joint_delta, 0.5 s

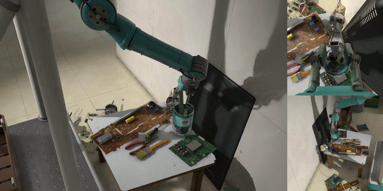R joints 24 25 36 34 -70 -114, 842 -105 190, 14 51 -85, 97 -24 1, 41. Camera 231 -943 953, 36 71 -61, 89 -45 0

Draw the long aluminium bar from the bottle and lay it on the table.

R499501497500503499460
